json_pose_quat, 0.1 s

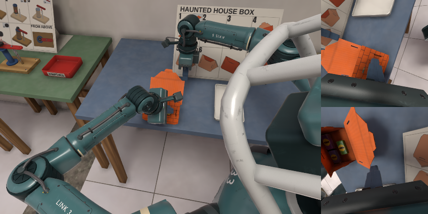R 595 -97 88, -5 3 -100, 84 -54 -6, 0. L 480 21 60, 29 -56 -78, -76 37 -54, 0. Base. Camera 30 216 627, 63 -22 -74, -37 -93 -3
{"right": {"position": [0.595, -0.097, 0.088], "rotation": [0.025, -0.878, -0.478, 0.014], "gripper": 0.000}, "left": {"position": [0.480, 0.021, 0.060], "rotation": [0.009, 0.453, -0.828, 0.331], "gripper": 0.000}, "base": [0.000, 0.000, 0.000]}

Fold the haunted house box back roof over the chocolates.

{"right": {"position": [0.574, -0.082, 0.098], "rotation": [0.065, -0.874, -0.481, 0.035]}, "left": {"position": [0.480, 0.019, 0.059], "rotation": [0.009, 0.453, -0.828, 0.332]}}
